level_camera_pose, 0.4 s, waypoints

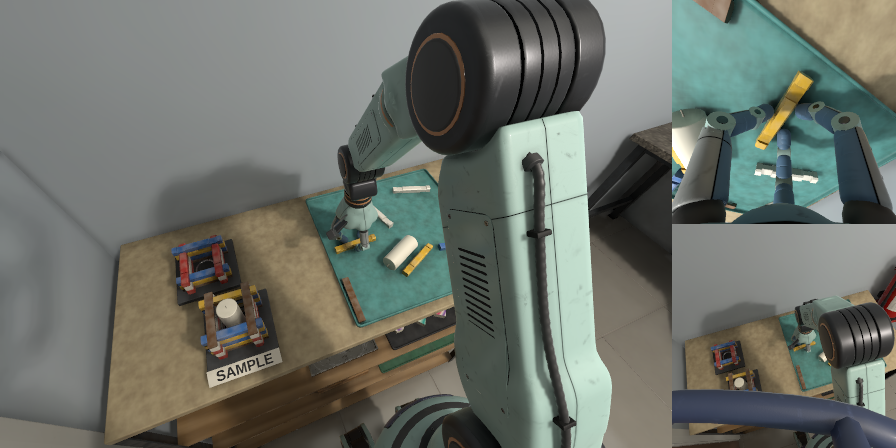R 47 617 452, 0 100 0, -38 0 92, 30, tips 0 -22 147, 20 12 146, -20 12 147. Base. Head -22 51. Camera 1533, 0 77 63, 100 0 0
R512654363500600500462500592030t500500500i500500500m500500500 B500500500 E500500

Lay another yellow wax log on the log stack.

R512654363500600500462500592019t500502500i495497500m504498500
